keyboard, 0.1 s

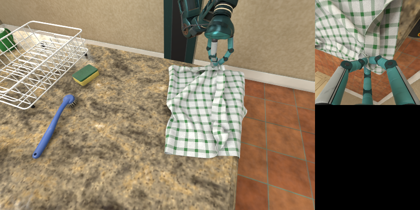R 215 410 528, 9 96 -26, 57 17 80, 5, tips 0 -6 152, 11 6 152, -12 7 151. Camera 498, -3 79 61, 100 4 0

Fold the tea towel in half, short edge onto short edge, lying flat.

> d2 f5 w1 z26
